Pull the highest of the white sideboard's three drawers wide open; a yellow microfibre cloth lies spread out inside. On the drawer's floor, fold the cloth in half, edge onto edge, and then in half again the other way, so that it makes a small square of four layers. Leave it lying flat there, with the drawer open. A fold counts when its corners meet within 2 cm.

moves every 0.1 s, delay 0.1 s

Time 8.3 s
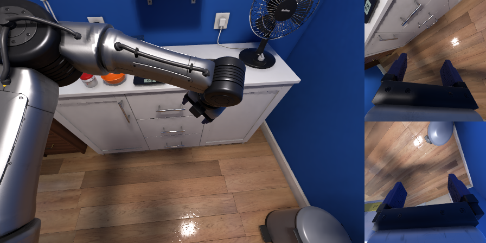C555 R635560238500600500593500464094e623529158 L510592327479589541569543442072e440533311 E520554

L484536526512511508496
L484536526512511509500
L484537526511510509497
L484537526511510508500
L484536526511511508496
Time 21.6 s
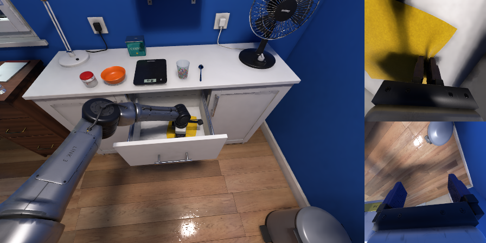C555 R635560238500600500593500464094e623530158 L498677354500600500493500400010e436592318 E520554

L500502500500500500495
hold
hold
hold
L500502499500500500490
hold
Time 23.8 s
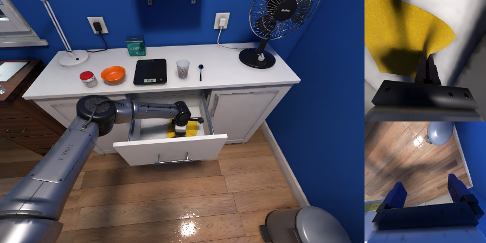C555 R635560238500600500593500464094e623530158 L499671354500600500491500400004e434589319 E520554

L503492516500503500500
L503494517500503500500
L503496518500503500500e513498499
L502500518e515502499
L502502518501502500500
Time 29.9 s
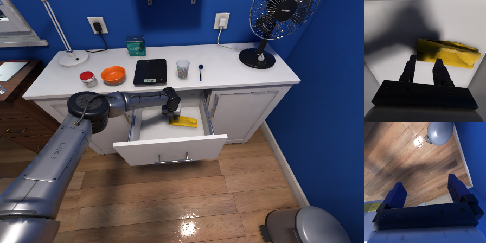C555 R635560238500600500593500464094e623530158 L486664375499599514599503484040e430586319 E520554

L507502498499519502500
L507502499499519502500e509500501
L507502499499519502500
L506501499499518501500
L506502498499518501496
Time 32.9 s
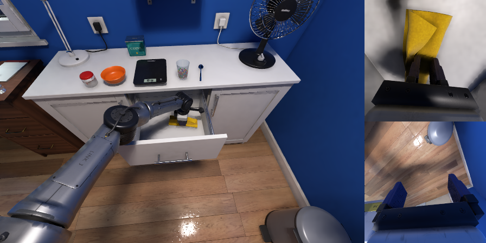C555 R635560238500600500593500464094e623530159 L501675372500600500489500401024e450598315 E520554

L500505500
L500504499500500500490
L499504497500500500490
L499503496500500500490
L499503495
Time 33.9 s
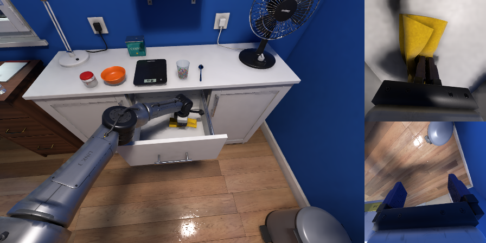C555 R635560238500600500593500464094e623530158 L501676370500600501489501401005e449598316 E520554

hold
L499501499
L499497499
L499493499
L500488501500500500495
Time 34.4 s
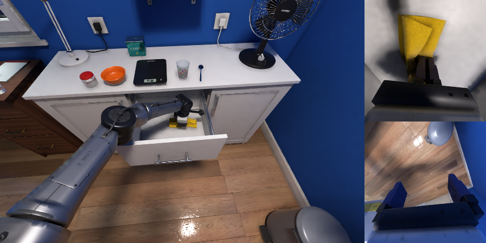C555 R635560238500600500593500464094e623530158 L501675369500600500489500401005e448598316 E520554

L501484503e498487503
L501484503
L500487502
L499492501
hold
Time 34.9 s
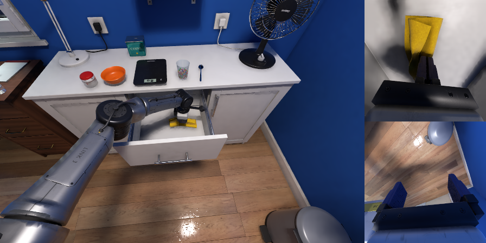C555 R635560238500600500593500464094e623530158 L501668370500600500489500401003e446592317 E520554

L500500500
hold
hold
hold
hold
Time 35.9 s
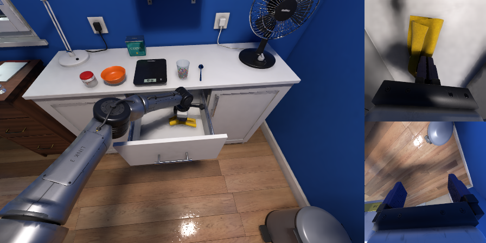C555 R635560238500600500593500464094e623530158 L501665372500600503489503401003e445590318 E520554

L500492504503500500500
hold
hold
L500500500
hold
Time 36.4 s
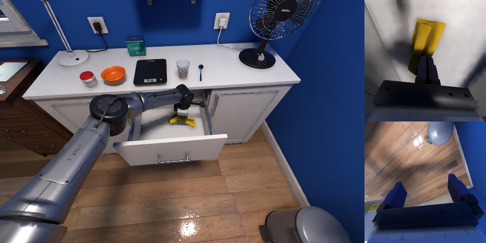C555 R635560238500600500593500464094e623530158 L501662373499600507489507401003e444588318 E520554

hold
hold
hold
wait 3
L497504493498500500500
L494508487496500500500
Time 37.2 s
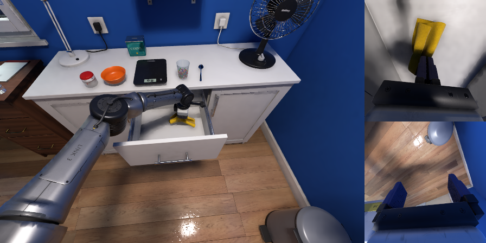C555 R635560238500600500593500464094e623530158 L501662373499600507489507401003e444588318 E520554

L492510484495500499500
L493510485496500499500
L494510486497500500500
L496511486e492500500
L497512486
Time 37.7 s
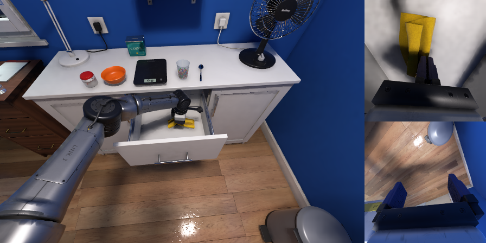C555 R635560238500600500593501464094e623530158 L498667366500600500489500401003e438590318 E520554

L496512486
L496511486
L498509486
L499507486
L498505486
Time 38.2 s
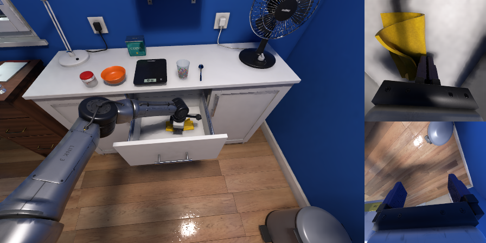C555 R635560238500600500593501464094e623530158 L496673358500600500489500401003e434591318 E520554

L498503486
L499501487
L499500492
L500500497
hold
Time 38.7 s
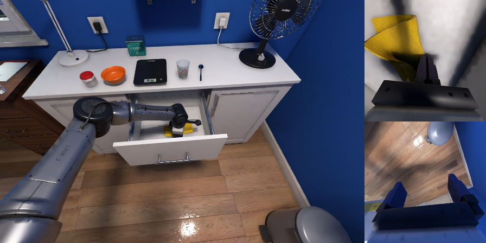C555 R635560238500600500593500464094e623530158 L495674351500600500489500401003e430591318 E520554

hold
hold
L500500500500500500511
hold
hold
hold
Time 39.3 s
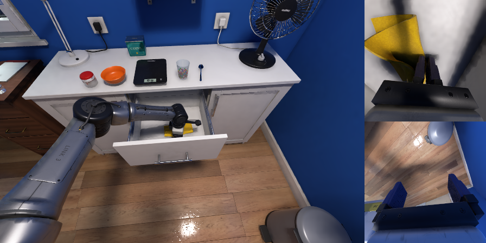C555 R635560238500600500593500464094e623530158 L495674351500600500489500401013e431591318 E520554

hold
hold
L499499501500498500512
L497496502500494500500
L496495504500491500516
L495496505500490500500e499495501
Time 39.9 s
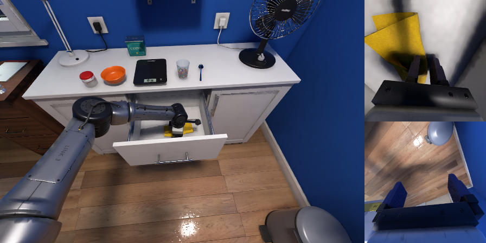C555 R635560238500600500593500464094e623530159 L495673352500600500493500400026e430590318 E520554

L495498506500490500516
L496499507500490500500
L496501507500492500515
L496501508
L497501509500499500515
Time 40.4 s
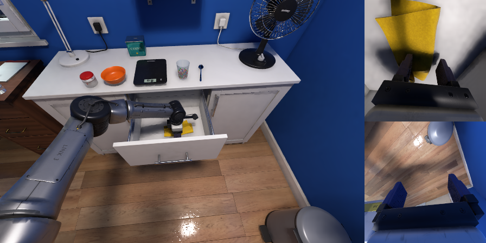C555 R635560238500600500593500464094e623530158 L492673355500600500511500401059e429590318 E520554

L498501509
L499501509500500500511
L499500508
L499498507
L499495506
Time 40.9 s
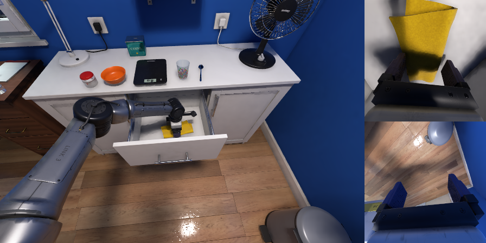C555 R635560238500600500593500464094e623530158 L491673360500600500512500401082e431591318 E520554

L500488504500500500488
L502481502
L503482501
hold
hold
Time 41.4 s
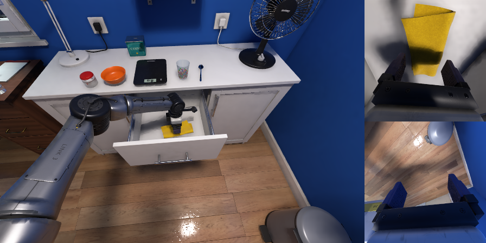C555 R635560238500600500593500464094e623530158 L492666362500600500512500401081e430588319 E520554

L500500499
hold
hold
L500500501
hold
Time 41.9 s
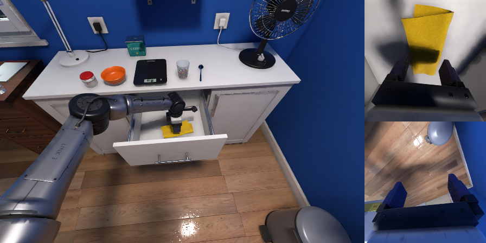C555 R635560238500600500593500464094e623530158 L492666362500600500512500401070e430587319 E520554

hold
L501500504502493499497
L502501508503485498494e502498500
L503501509503482497500
L503500509503482497491
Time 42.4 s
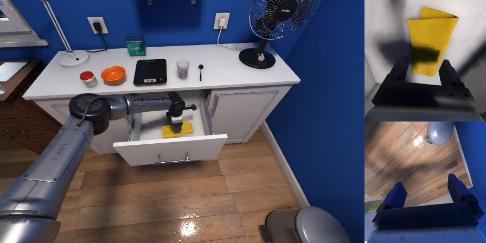C555 R635560238500600500593500464094e623530158 L492666363501600502522502403070e431587319 E520554

L502501509503482498500
L502501509503482498500
L502501510503482498500
L502500510503482498495
L502500509503483498500
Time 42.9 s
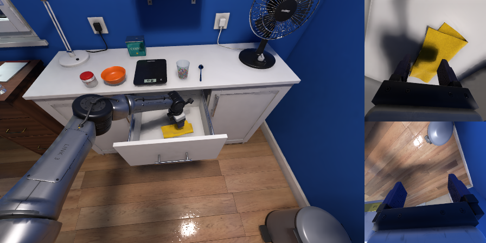C555 R635560238500600500593500464094e623530158 L493667369504600509554505416061e432588319 E520554

L502501509504483497497e506498502
L502501509504482497500e505498501
L502500509503482498497
L502500509503482498500
L502501510503482498497
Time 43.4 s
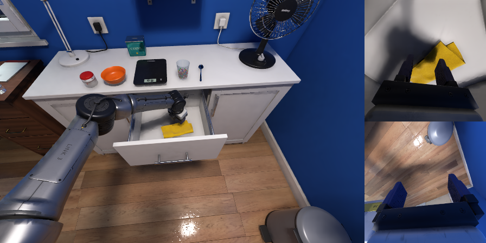C555 R635560238500600500593500464094e623530158 L495667373504599516579507439050e435588319 E520554

L502501510503483498500
L502501509503483497500
L501501509504482497500
L501501509504482498495
L502500509503483498500e510499499
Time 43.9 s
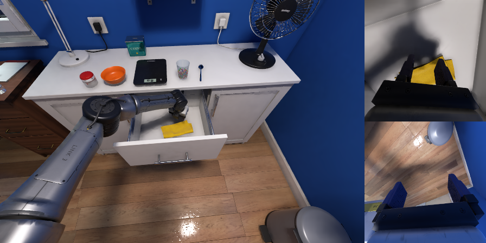C555 R635560238500600500593500464094e623530158 L496667379502597523595505469047e438590318 E520554

L502500509503483498500
L502502508503484498500
L501506506502487498500
L500510503501493499500
L500513501501498500497
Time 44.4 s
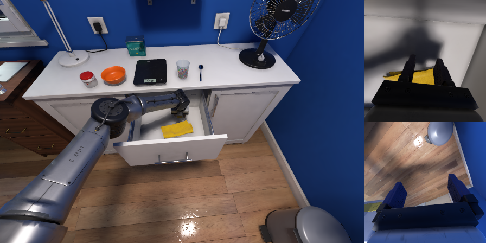C555 R635560238500600500593500464094e623530158 L496668383498596528600502499042e444591318 E520554

L500515500
L500514499
L502510497
L503505495
L504501494
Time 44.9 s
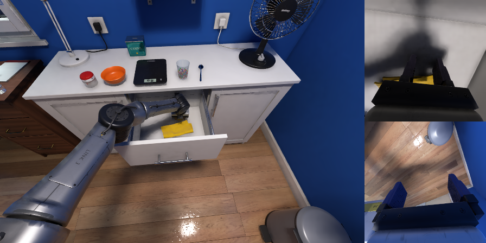C555 R635560238500600500593500464094e623530158 L497675383497596529600502501039e446596316 E520554

L504500494
L504500495
L504500495
L505500495
L504500495
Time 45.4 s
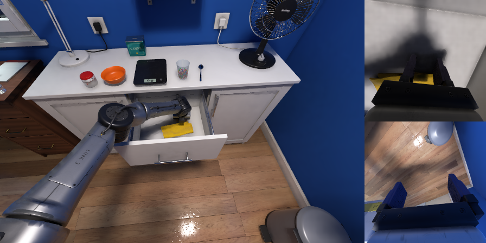C555 R635560238500600500593500464094e623530158 L499676380497596529600502501039e446596317 E520554

L504500496
L503500497
L502499499
L500497501e501495501
L499491503
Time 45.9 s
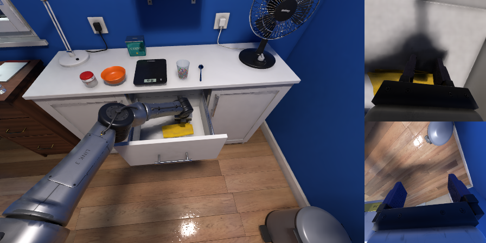C555 R635560238500600500593500464094e623530158 L501676378497596529600502501039e446595317 E520554

L499486504
L500482499498499500500
L502482491495497499500
L507486481490495498500
L511492473485493498500
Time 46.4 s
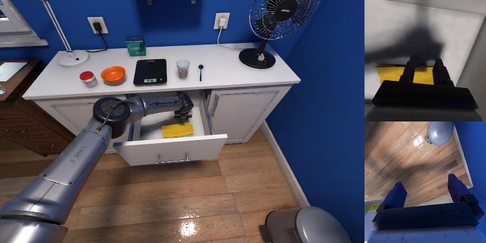C555 R635560238500600500593500464094e623530158 L501668377498597525600502503039e444590318 E520554

L514494468483492498500
L513495470484493498500
L508497482490496498500
L503499494
L500500499
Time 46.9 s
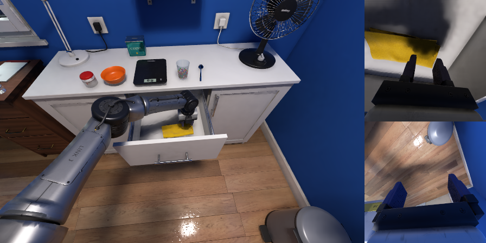C555 R635560238500600500593500464094e623530158 L507665363500600500599500514039e445590318 E520554

hold
L500502500
L502514498e507505499
L504525496500501500500
L504525496500502500500
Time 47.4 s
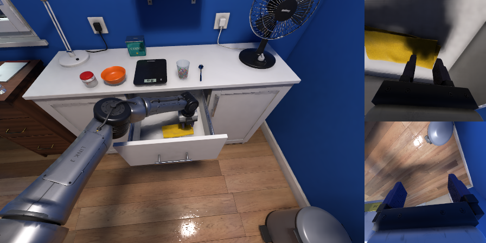C555 R635560238500600500593500464094e623530158 L507668363500600500599500514039e446591318 E520554

L502518498
L501512500
L500510501500500500497
hold
hold
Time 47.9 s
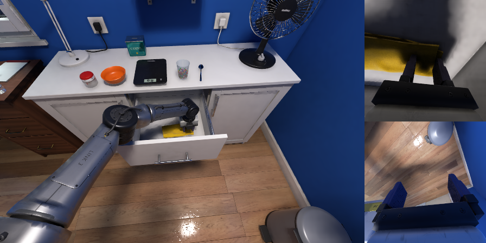C555 R635560238500600500593500464094e623530158 L508676362500600500599500513039e450597316 E520554

L500502499501500500496
hold
L500502499500500500503
hold
hold
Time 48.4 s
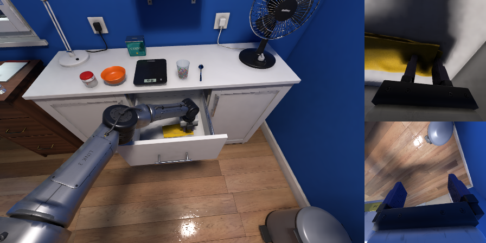C555 R635560238500600500593500464094e623530158 L508676362500600500599500513036e450597316 E520554

hold
hold
L499503499
L499504499500500500490
L499504499500500500490
L499503499500500500490
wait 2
L500503499500500500490
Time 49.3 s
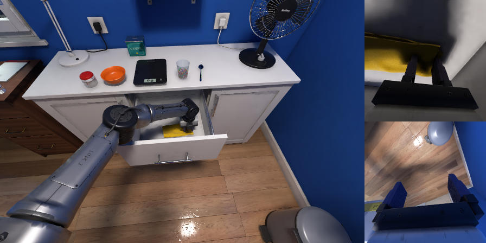C555 R635560238500600500593500464094e623530158 L508676362500600500599500513030e450597316 E520554

L500503498500500500490
L500504498500501500490
L500504498500501500490
L500503498500500500494
L500504499500500500494
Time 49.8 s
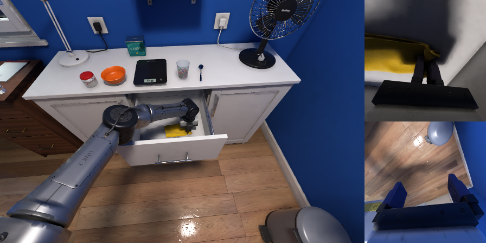C555 R635560238500600500593500464094e623530158 L508676362500600500599500513011e450597316 E520554

L500504499
hold
hold
L499497498
L497489498
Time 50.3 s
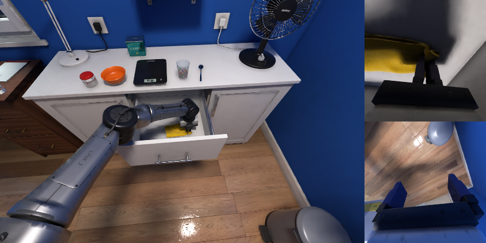C555 R635560238500600500593500464094e623530158 L508676362500600500599500512008e450597316 E520554

L494485499
L491485500
L489486500
L489486499e486487504
L488488498e485487503
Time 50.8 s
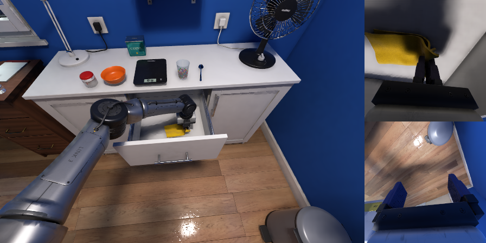C555 R635559238500600500593500464094e623530158 L504668362500600501599500512008e443592318 E520554

L487489498
L484492498
L483495498
L484500498
L485504498
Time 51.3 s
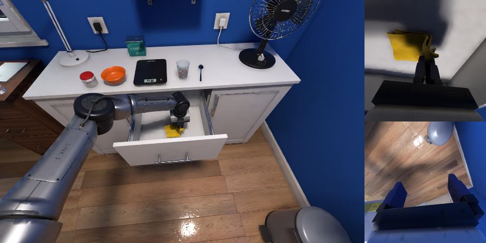C555 R635560238500600500593501464094e623530158 L496664361500600501599500512008e434587319 E520554

L486509498
L488511499
L493508499
hold
hold
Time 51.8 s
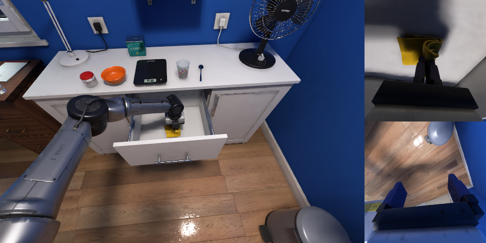C555 R635560238500600500593501464094e623530158 L490668360500600500599500512008e428589319 E520554

hold
L496498500
L492497499
L493498499
hold
hold
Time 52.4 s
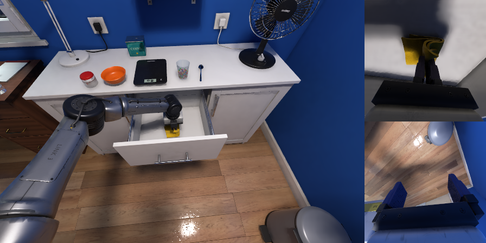C555 R635560238500600500593500464094e623530158 L488667360500600500599500512008e426588318 E520554

hold
L500500499500497500500
L500500499500496500514
L500500499500497500500
hold
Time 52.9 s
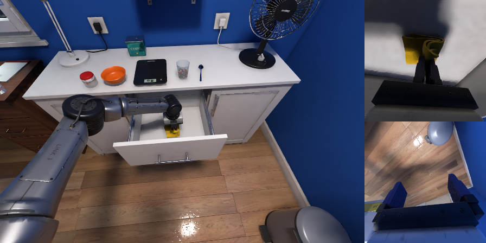C555 R635560238500600500593500464094e623530158 L488667359500600500599500515008e425588318 E520554

hold
hold
hold
L499500500500500500508
L494502499
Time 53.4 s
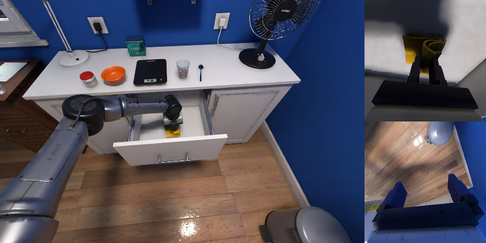C555 R635560238500600500593500464094e623530158 L488667359500600500599500517022e425588318 E520554

L487503498500500500507
L484504498e488497499
L484504498500500500503
L485503498
L485503498
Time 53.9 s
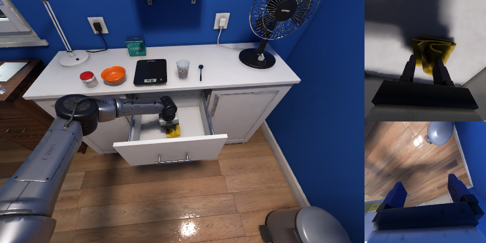C555 R635560238500600500593501464094e623530158 L482669358500600500599500517040e420587318 E520554

L484502498
L484501498
L484499498
L486496498
L493487500500502500500
